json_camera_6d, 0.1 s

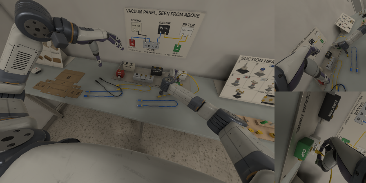R 327 -111 746, 92 -1 40, -27 -74 62, 1, tips 20 35 106, 20 57 108, 6 45 62, -10 43 56, -22 42 51. L -115 -155 412, 28 42 87, -76 65 -7, 96, tips 15 12 123, 21 -106 124, 4 -106 125, -13 -107 122, -28 -104 102. Base. Head 14 52. Camera 608, 0 -61 -79
{"right": {"position": [0.327, -0.111, 0.746], "rotation": [-0.294, 0.674, 0.678, -0.274, -0.739, 0.616], "gripper": 0.001, "thumb": [0.020, 0.035, 0.106], "index": [0.020, 0.057, 0.108], "middle": [0.006, 0.045, 0.062], "ring": [-0.010, 0.043, 0.056], "little": [-0.022, 0.042, 0.051]}, "left": {"position": [-0.115, -0.155, 0.412], "rotation": [0.589, 0.638, -0.496, -0.758, 0.649, -0.066], "gripper": 0.096, "thumb": [0.015, 0.012, 0.123], "index": [0.021, -0.106, 0.124], "middle": [0.004, -0.106, 0.125], "ring": [-0.013, -0.107, 0.122], "little": [-0.028, -0.104, 0.102]}, "base": [0.000, 0.000, 0.000], "head": [0.243, 0.912]}

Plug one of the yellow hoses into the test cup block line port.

{"right": {"position": [0.327, -0.107, 0.749], "rotation": [-0.287, 0.687, 0.668, -0.274, -0.727, 0.630], "gripper": 0.000, "thumb": [0.021, 0.044, 0.102], "index": [0.020, 0.048, 0.103], "middle": [0.006, 0.045, 0.062], "ring": [-0.010, 0.043, 0.056], "little": [-0.022, 0.042, 0.051]}, "left": {"position": [-0.115, -0.155, 0.412], "rotation": [0.589, 0.638, -0.496, -0.758, 0.649, -0.066], "gripper": 0.096, "thumb": [0.015, 0.012, 0.123], "index": [0.021, -0.106, 0.124], "middle": [0.004, -0.106, 0.125], "ring": [-0.013, -0.107, 0.122], "little": [-0.028, -0.104, 0.102]}, "base": [0.000, 0.000, 0.000], "head": [0.243, 0.912]}
